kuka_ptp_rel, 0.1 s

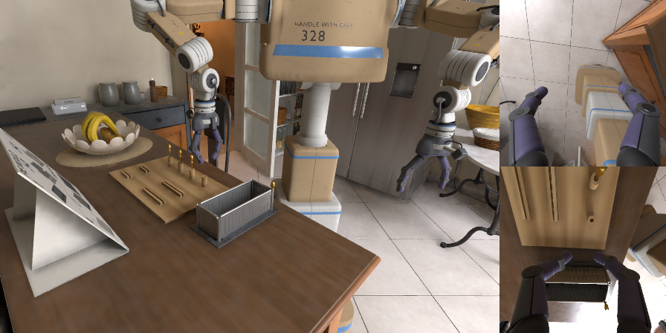R joints 82 70 -120 123 -57 -22 4, 228 -394 140, 0 1 -100, -68 73 1, 33, tips 0 -25 146, 0 24 146. L joints 81 20 -112 82 -64 -6 -110, 398 203 131, 0 0 -100, 13 -99 0, 113, tips 0 65 146, 0 -65 147. Torso joints 699. Base. Camera 1036 -315 481, -91 6 -42, 6 100 3

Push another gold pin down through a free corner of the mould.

R: PTP_REL {A1 -0.92, A2 4.57, A3 -0.49, A4 1.37, A5 1.19, A6 -1.07, A7 -3.98}
R: GRIP(32.9)
L: GRIP(112.5)
